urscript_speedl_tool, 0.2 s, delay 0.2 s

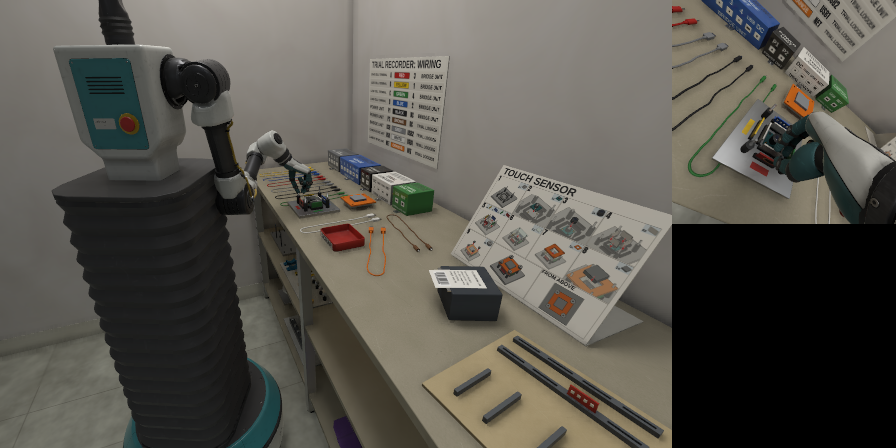R -144 447 1327, 0 100 0, 93 0 38, 5, tips 15 37 124, 23 57 126, 6 57 125, -10 40 66, -21 39 60. Base. Camera 534, 0 41 91, 100 1 0

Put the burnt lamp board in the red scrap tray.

speedl(in_tool([0.000, 0.000, 0.000, 0.00, 0.00, 0.00]), a=5)
rq_move(240)
set_thumb([0.000, 0.000, 0.000])
set_index([0.000, 0.000, 0.000])
set_middle([0.000, 0.000, 0.000])
set_ring([0.000, 0.000, 0.000])
set_little([0.000, 0.000, 0.000])
set_base([0.000, 0.000, 0.00])
